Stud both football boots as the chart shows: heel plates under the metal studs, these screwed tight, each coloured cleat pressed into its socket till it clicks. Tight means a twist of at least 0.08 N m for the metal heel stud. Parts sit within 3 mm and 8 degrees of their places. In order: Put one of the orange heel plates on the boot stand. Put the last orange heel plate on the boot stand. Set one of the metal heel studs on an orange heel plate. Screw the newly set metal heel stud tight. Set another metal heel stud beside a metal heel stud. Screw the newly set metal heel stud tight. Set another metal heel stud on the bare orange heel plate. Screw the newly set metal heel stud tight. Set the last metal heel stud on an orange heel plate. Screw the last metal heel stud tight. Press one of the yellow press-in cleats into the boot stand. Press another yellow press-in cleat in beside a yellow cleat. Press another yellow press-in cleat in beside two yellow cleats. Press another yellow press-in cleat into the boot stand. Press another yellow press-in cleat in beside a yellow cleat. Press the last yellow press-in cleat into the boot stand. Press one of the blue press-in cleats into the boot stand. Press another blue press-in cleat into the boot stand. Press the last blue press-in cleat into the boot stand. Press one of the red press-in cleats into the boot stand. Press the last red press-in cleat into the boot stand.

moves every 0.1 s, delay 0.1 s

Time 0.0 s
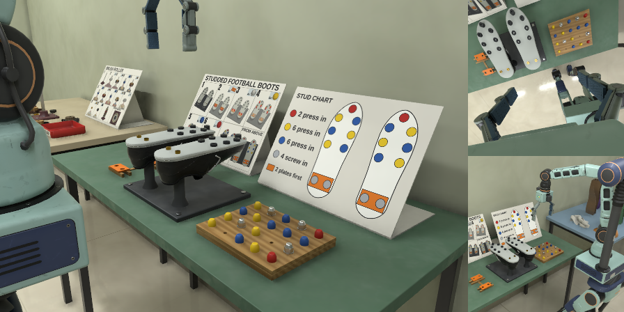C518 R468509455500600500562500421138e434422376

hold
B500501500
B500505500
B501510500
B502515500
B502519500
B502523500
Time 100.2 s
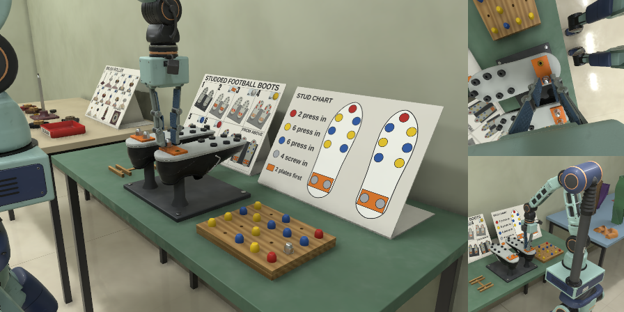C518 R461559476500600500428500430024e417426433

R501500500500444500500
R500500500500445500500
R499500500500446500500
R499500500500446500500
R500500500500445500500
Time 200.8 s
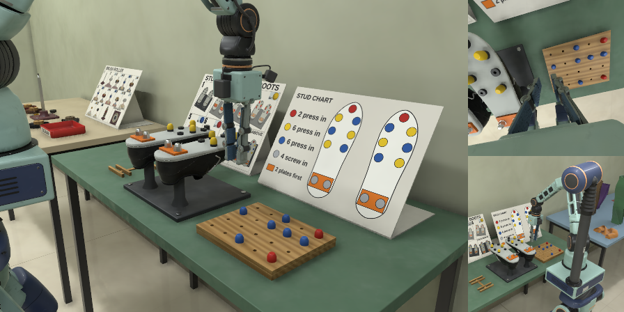C518 R503570459498600500565501424027e454442419

R506538492
R502529497
R500518499
R500509500
R500503500
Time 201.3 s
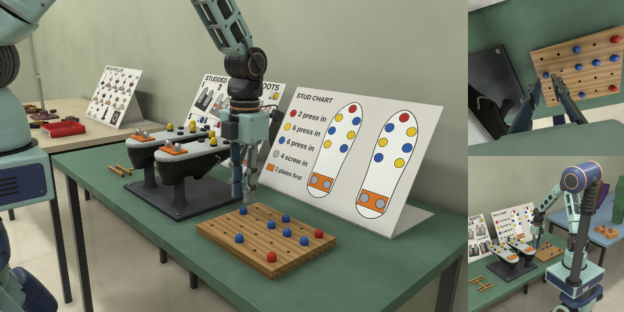C518 R505586456499600500565501424027e461449420

hold
hold
R500509501
R501517501
R501517501
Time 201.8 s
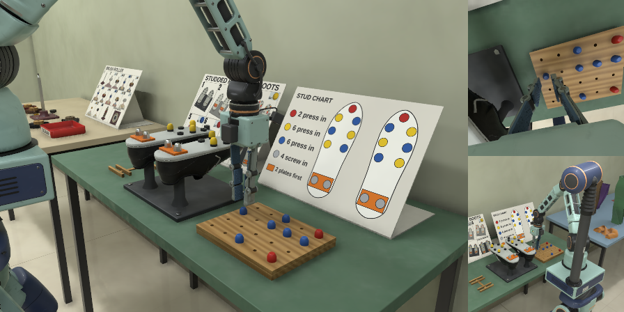C518 R505588456499600500565501424027e462450421

R501511499
R500506499
hold
hold
hold
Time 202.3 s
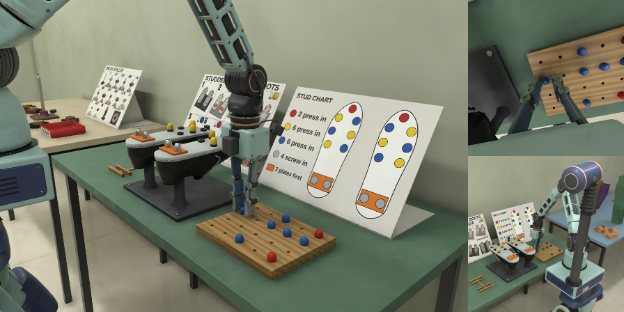C518 R506594456499600500565501424027e465454423

R500500500500500500473
hold
hold
hold
hold
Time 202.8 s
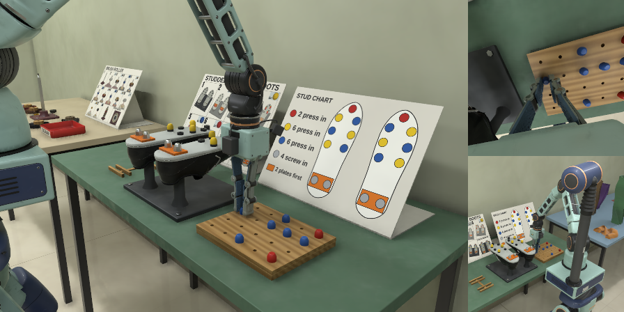C518 R506594456499600500565501424016e465454423

hold
hold
hold
R500492500
R500483501
R499472503
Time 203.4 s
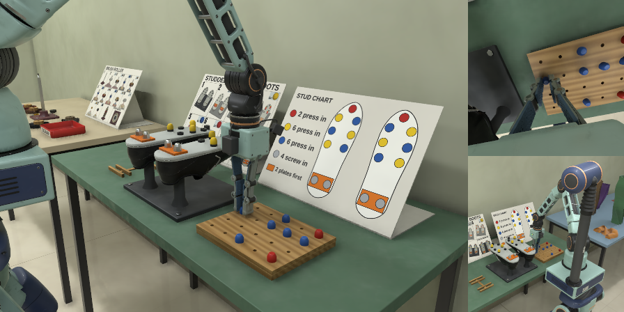C518 R506592456499600500565501424016e464453422

R498463505
R495455510e477478493
R492450516e474477496
R488451520e474479501
R486455524e475481503
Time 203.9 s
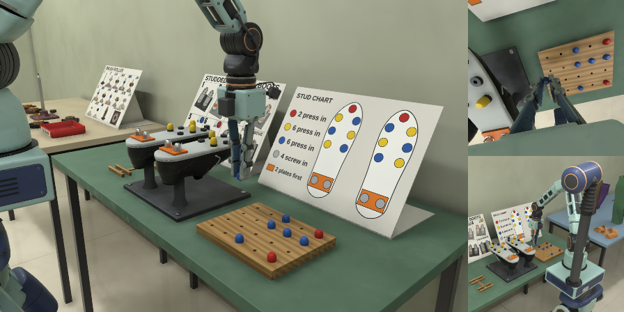C518 R503568462500600500565500424016e450439420

R482460530e477485507
R478468535e481489510
R475477541e487494514
R474488545
R473495547
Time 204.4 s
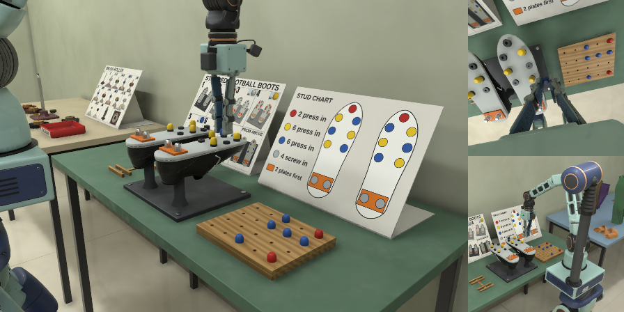C518 R492551478500600500565500424016e441434424

R472500546
R472501547
R473501547
R473500546
R471499546
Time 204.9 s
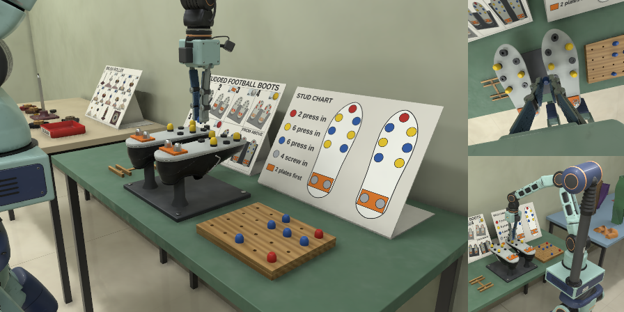C518 R477550503499600500565500424016e440436437

R472502545
R474505543e502514526
R481509532
R489511519
R496508508
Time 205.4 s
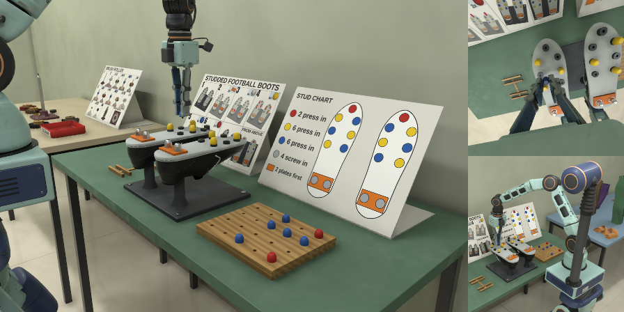C518 R462553527499600499565500424016e440444452

hold
R500500499
hold
R500501500
R501506501
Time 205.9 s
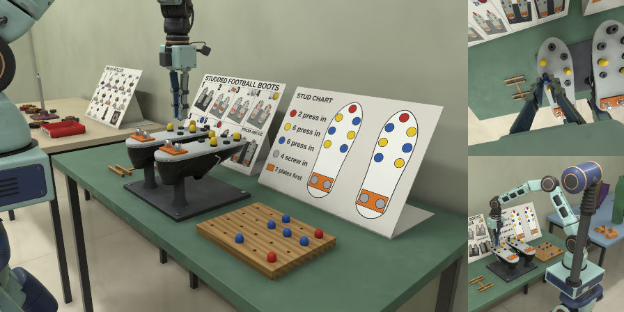C518 R461554528499600500565501424016e440444453

R501511501
R501512501
R500510500
R499508500
R499506499
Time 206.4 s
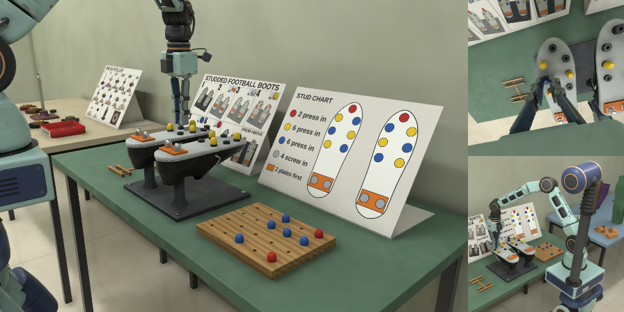C518 R462559528499600500565501424016e441446454

hold
hold
R500501499
R500499500
hold
hold
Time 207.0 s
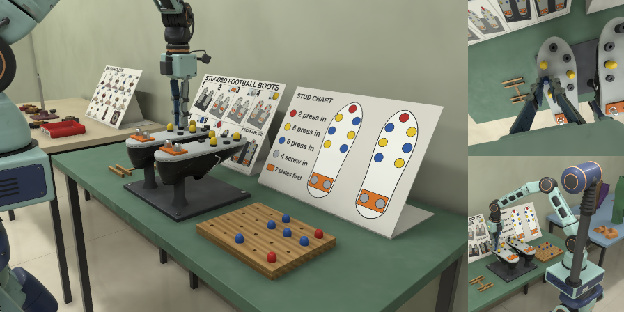C518 R461560528499600500565501424016e441446455

R500499500500500500515
R500499500500500500511
hold
hold
R500500500
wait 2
R500489501
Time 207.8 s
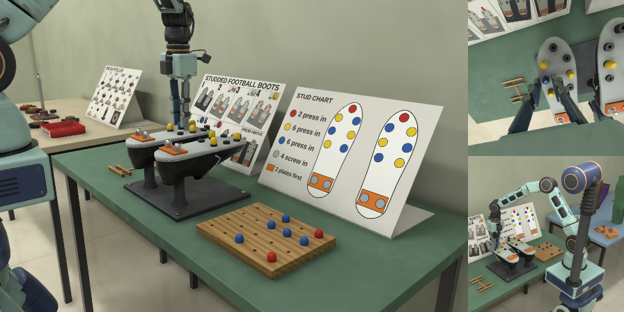C518 R461559528499600500565501424027e441446455

R502480499
R512484485
R525494470
R533499461
R534499458
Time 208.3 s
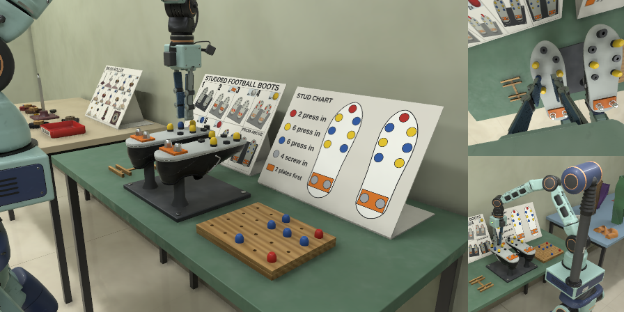C518 R469553520499600500565501424027e442441446

R533498458e508493474
R533497458e508494474
R534498457
R534498457
R534498458
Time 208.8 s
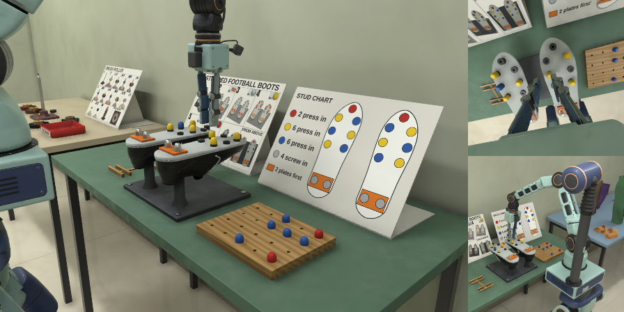C518 R488552497499600501565501424027e445438432

R534499459
R533503460
R533509459
R532515460
R531519462e518512484
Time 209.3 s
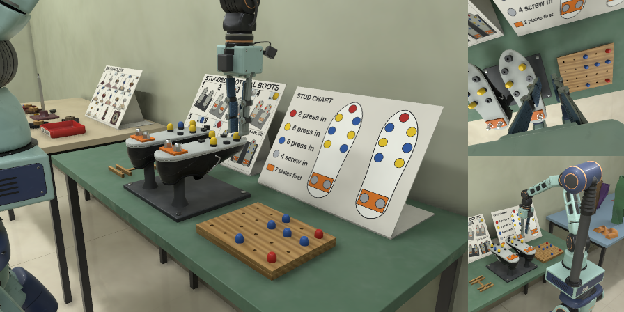C518 R506554474499600501565501424027e451440423

R530523463e519515484
R528526464e519516486
R526529465e520517487
R526532466e521520487
R522537472
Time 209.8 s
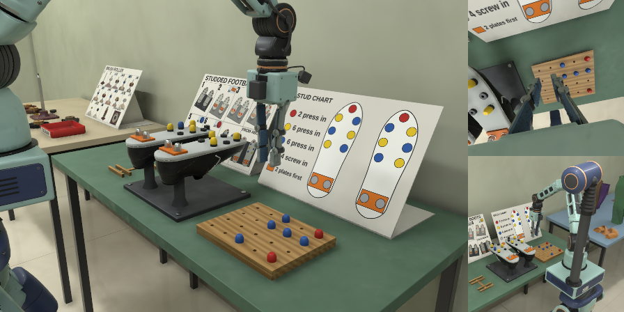C518 R521567456499600500565501424027e461448416

R517540478
R510534487
R504524494
R501513499
R499507500
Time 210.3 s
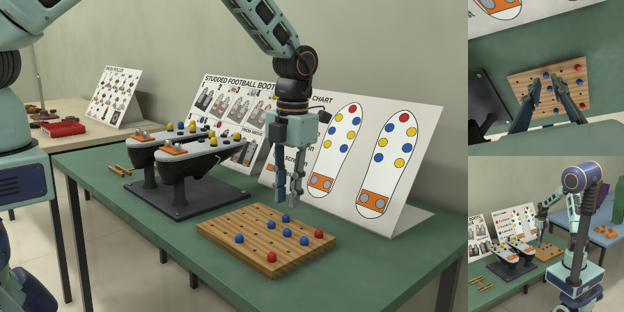C518 R529585446499600500565501424027e470459413

hold
hold
R500500500
hold
R500502500
R499508501
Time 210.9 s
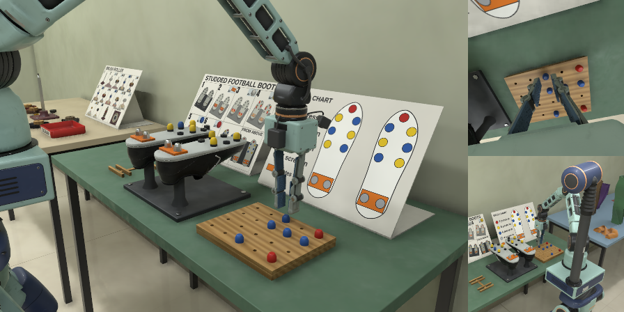C518 R529587446499600500565501424027e471460414

R499515501
R500516501
R501512501
hold
hold
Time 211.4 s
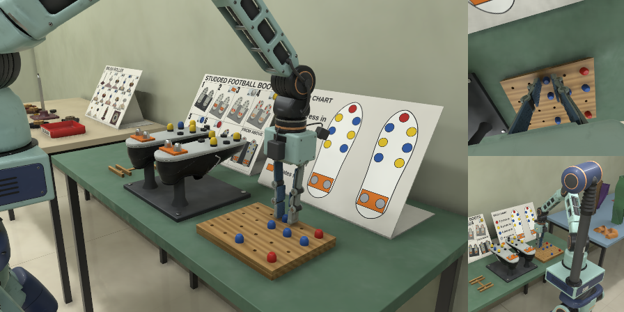C518 R529594447499600500565501424027e473464415

R500500500
hold
R500500500500500500473
hold
hold
hold
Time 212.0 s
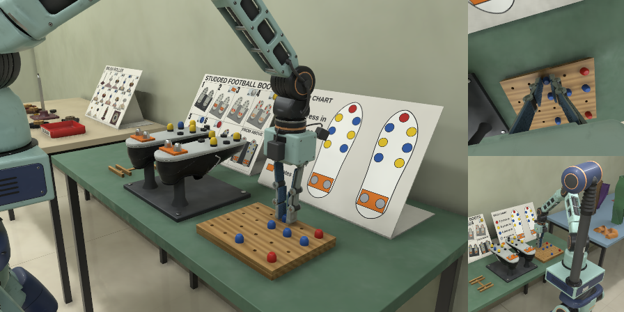C518 R529594447499600500565501424017e473464415

hold
hold
hold
hold
R499493500
R499484501
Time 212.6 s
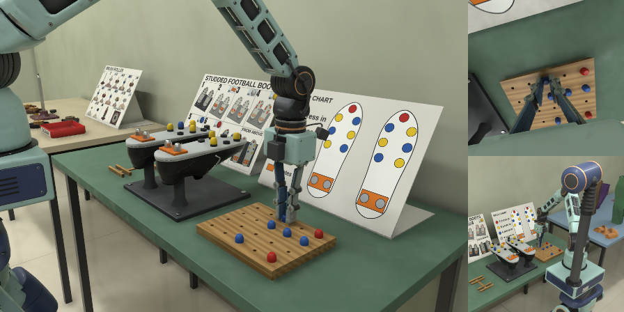C518 R529593446499600500565501424016e473463415

R497473505
R494464509
R488460519
R483461528
R479463532e481479510
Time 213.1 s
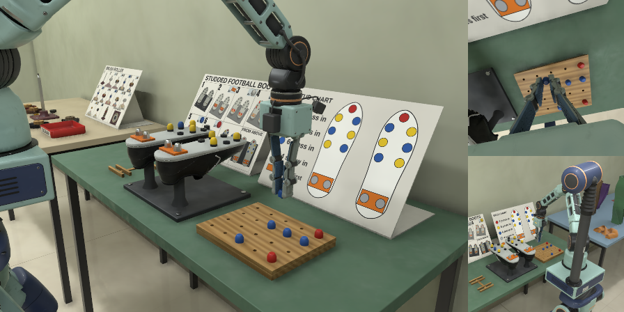C518 R526578451500600501565501424016e466454416

R477465535e481481510
R477466536e481483512
R476466538
R476471539
R475477542
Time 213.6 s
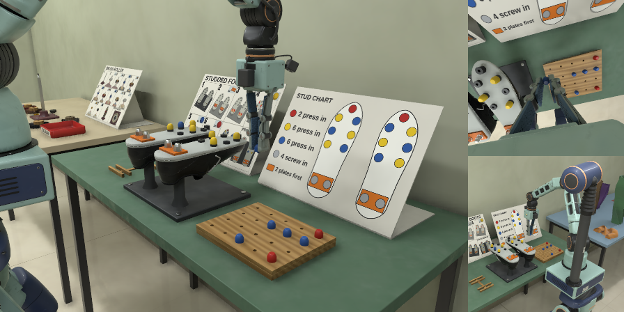C518 R511556472500600500565500424016e453442424

R473485544
R472491544
R471495544
R472497545
R472498546
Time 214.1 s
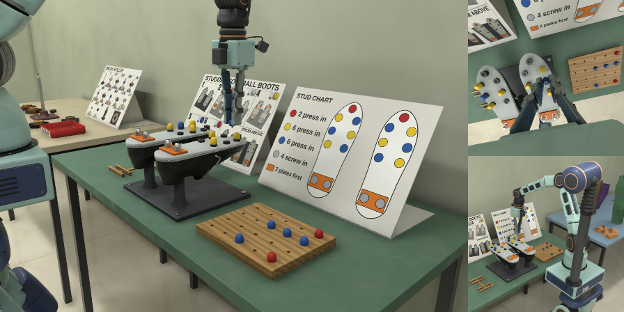C518 R497550494499600500565500424016e448441433

R471499545e497507522
R472502543e498509522
R474505541e498510523
R480510531
R488513519
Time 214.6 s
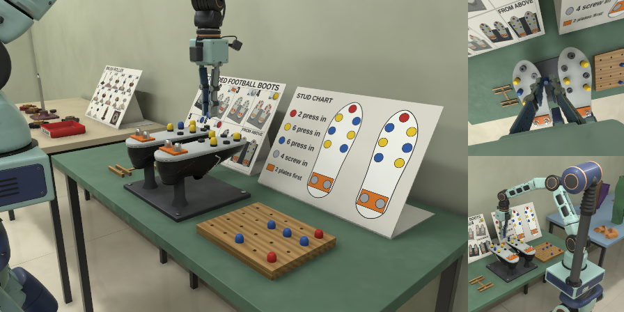C518 R482550518499600500565500424016e446445447

R496508508
R499502502
hold
hold
R501507500
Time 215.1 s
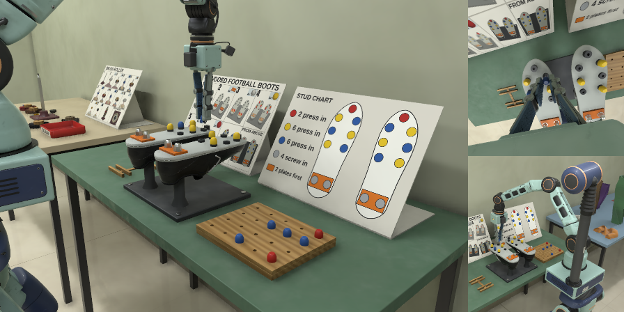C518 R478554523499600500565501424016e446447450

R500513501
R499513501
R499510500
R500507499
R500505499
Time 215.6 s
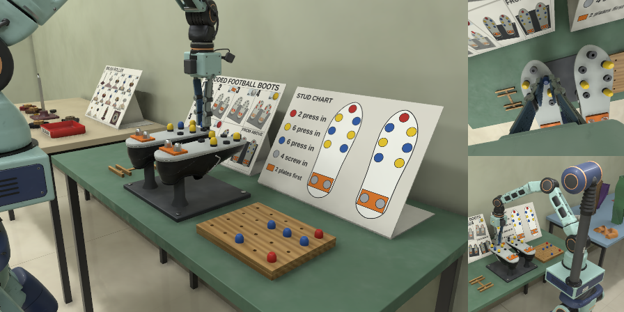C518 R478559523499600500565501424016e447449452

R500504500
R500503500
R500501500
R500500500
hold
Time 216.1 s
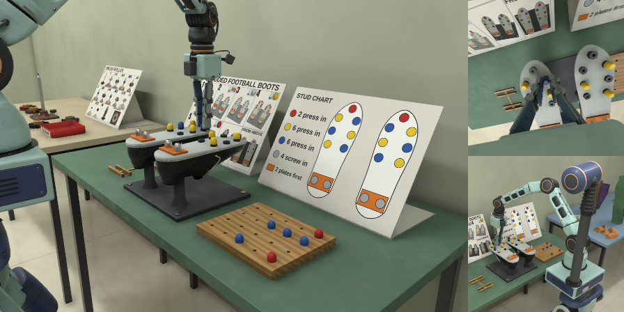C518 R478560523499600500565501424016e448449452

hold
R500499500500500500515
R500499500500500500511
hold
R500500500
hold
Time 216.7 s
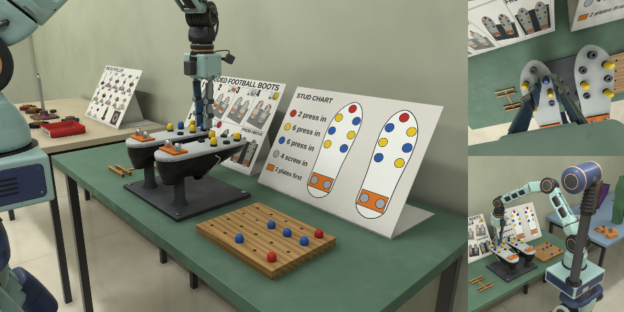C518 R478559523499600500565501424027e447449452

hold
R500489500
R501480497
R508483481
R517494464
R522498456
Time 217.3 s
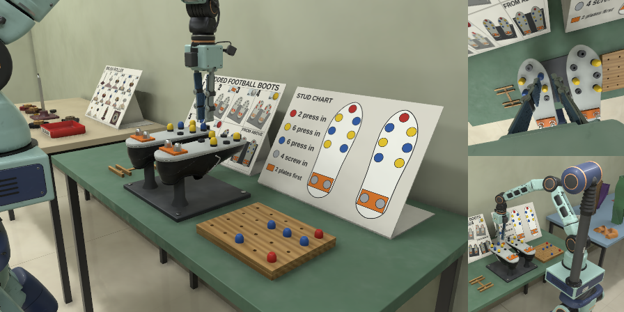C518 R481553518500600500565500424027e446446448

R523498453
R523498451e502490470
R523498451e502491472
R523499452e501493475
R523500453e501495477
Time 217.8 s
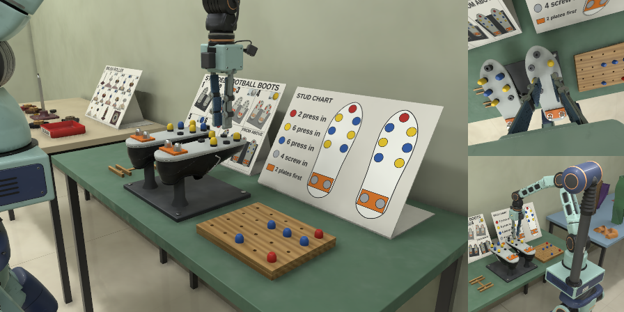C518 R495552489499600501565501424027e447439430

R523504454e503498479
R522508455e505500480
R523515455
R523520457
R522524459
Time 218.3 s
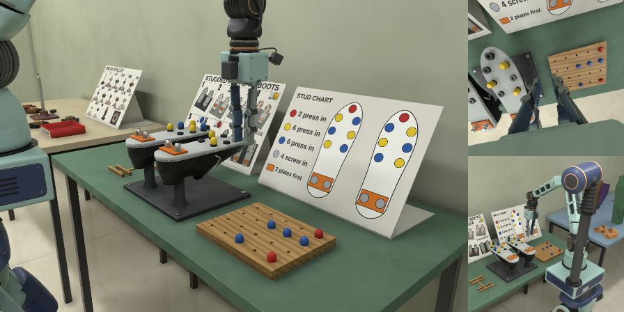C518 R507557467499600501565501424027e449439421

R521526459
R520528460
R518530463
R515534468
R512536474
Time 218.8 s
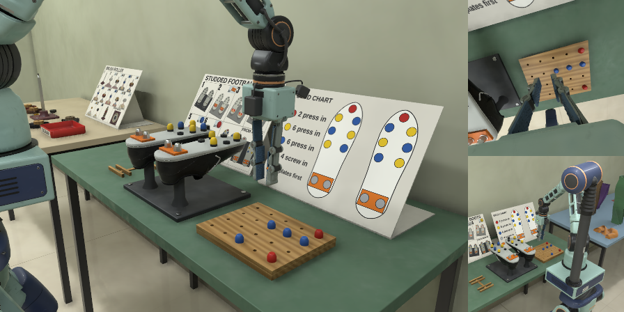C518 R518573445499600500565501424027e459446413

R507532483
R503524493
R500515498
R500508500
hold
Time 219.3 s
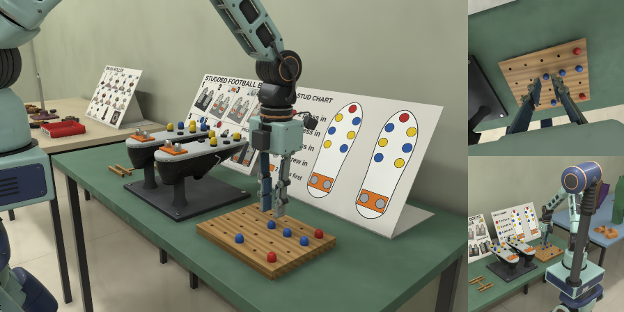C518 R520586439499600500565501424027e466454410

hold
hold
R499508499
R499516499e507509498
R499516500
R500511500
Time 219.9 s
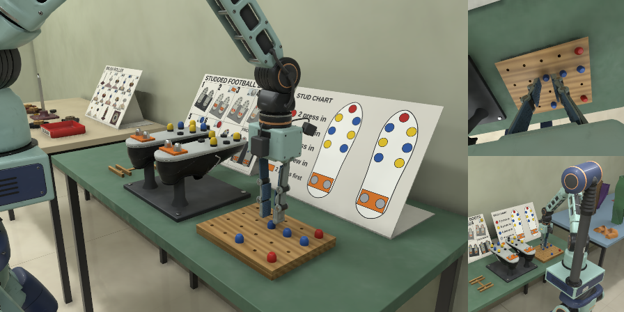C518 R520590439499600500565501424027e468456411

R500506500
hold
hold
hold
R500500500500500500473
hold
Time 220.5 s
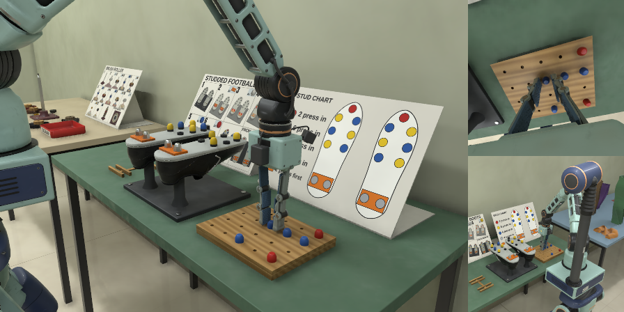C518 R520593439499600500565501424027e469458411

hold
hold
hold
hold
hold
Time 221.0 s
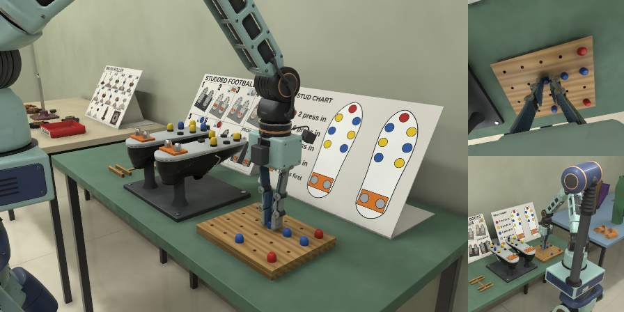C518 R520593439499600500565501424016e469458411

hold
R500492500
R499483501
R496473504
R493466509
R487460517
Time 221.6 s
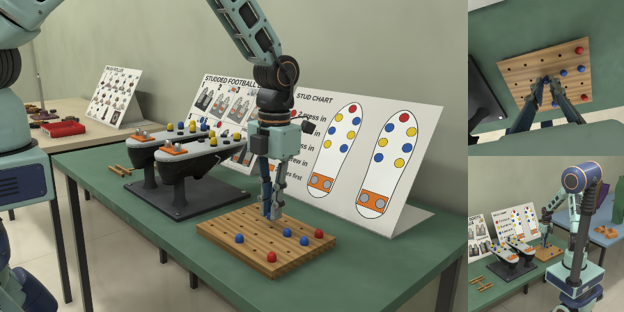C518 R519587440500600500565501424016e466454410

R480459526
R476462531
R473464534
R473466534
R472467536
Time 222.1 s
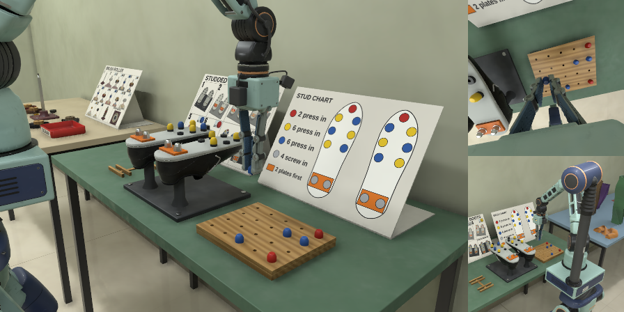C518 R508565454500600500565500424016e452440416

R471472537e480487509
R470477538
R471485540
R469490543
R468494544
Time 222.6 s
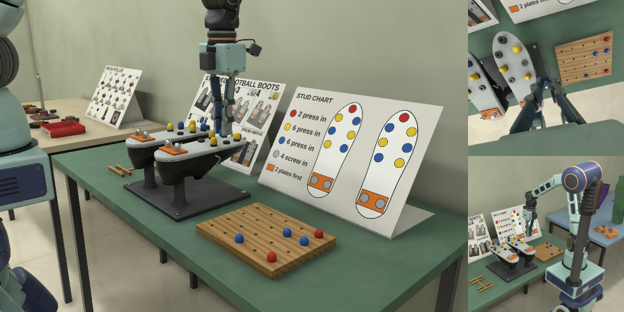C518 R490551477500600500565500424016e439433424

R467497543
R467498545
R467499544
R468502543
R471505539e502508520
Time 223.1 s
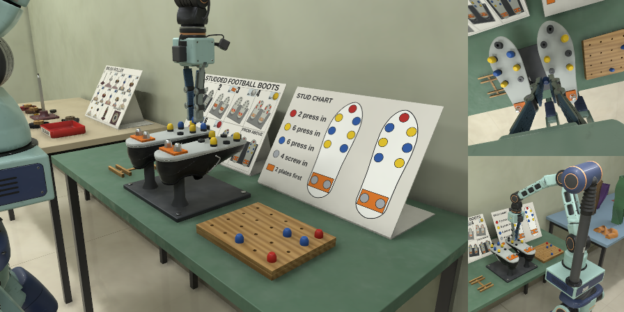C518 R473549498499600500565500424016e436433433

R479509529e504508516
R488511517e504507511
R495508507e503503505
hold
R500500500
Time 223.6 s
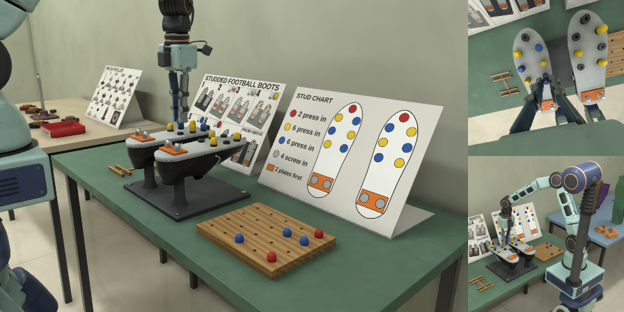C518 R463553512499600500565500424016e438437442

hold
R500501500
R500506501
R500512501
R500513500
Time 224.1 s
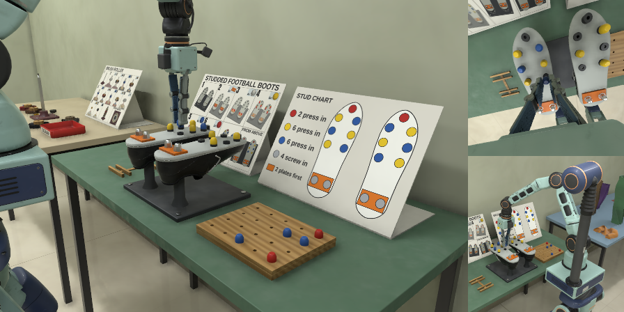C518 R463556512499600500565501424016e439438443

R499511499
R500508499
R500506500
R500503500
hold
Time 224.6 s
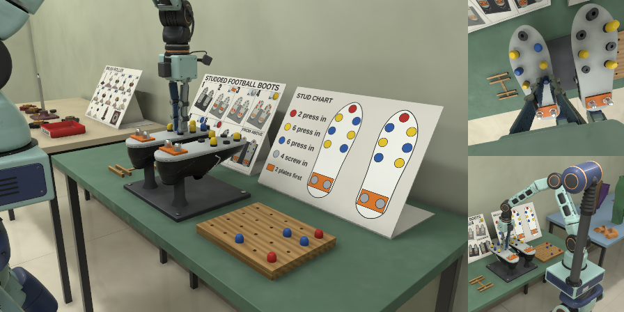C518 R463559512499600500565501424016e440439444

R500501500
R500499500
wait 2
R500498500500500500515
R500498500500500500511
hold
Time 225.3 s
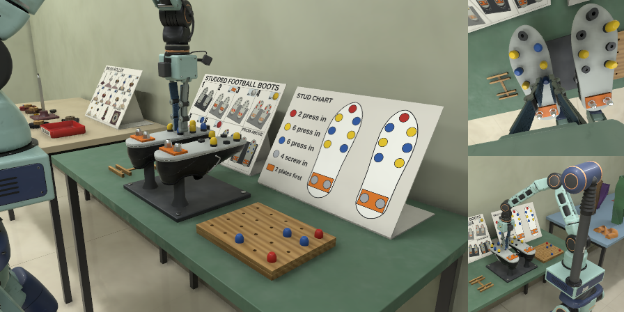C518 R463559512499600500565501424020e440439444

hold
hold
hold
R500490500
R501481497
R508485482
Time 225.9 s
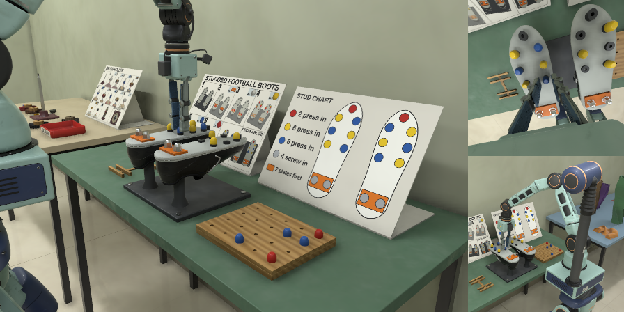C518 R463556512499600500565501424027e438437442

R516494464
R520497454
R521497450
R521497450
R522497451
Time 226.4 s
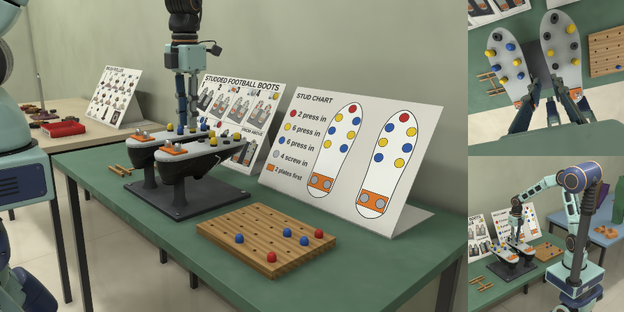C518 R472553493499600501565501424027e435432431

R522498450
R521500449e496496477
R521503450e500498479
R521508450
R521515453
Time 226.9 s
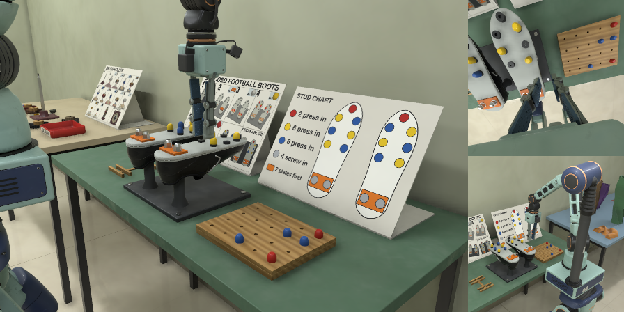C518 R484552465499600501565501424027e433429418

R520521454
R520524457
R519527458
R517528460
R516531461
